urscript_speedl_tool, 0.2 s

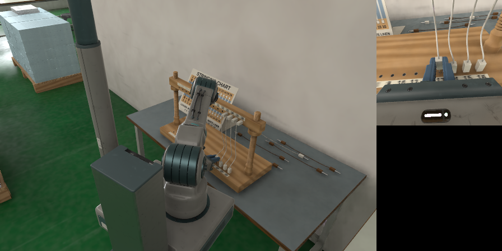R 137 889 1052, 73 33 60, 64 0 -77, 13. Base. Camera 977, 0 55 83, 100 0 0

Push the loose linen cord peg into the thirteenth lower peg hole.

speedl(in_tool([-0.023, 0.000, 0.007, 0.00, 0.00, 0.00]), a=5)
rq_move(255)
set_base([0.000, 0.000, 0.00])
